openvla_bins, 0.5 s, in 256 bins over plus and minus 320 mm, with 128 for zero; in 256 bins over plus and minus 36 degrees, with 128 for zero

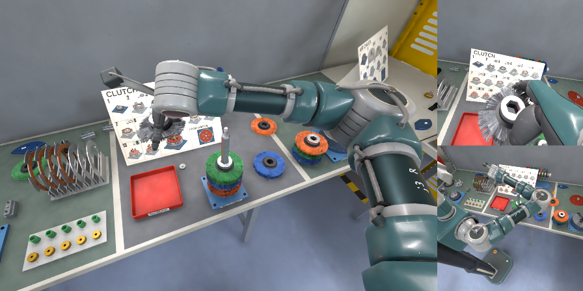R -148 -48 520, -36 61 71, 0 -76 65, 96, tips 15 -20 119, 21 115 120, 4 113 122, -12 109 120, -28 103 103. Base. Head -3 49. Camera 690, 0 -66 -75

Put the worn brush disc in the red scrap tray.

93 159 160 128 152 157 255 128 128 128 128 128 128 129 128 128 128 128 128 128 128 128 128 128 128 128 128
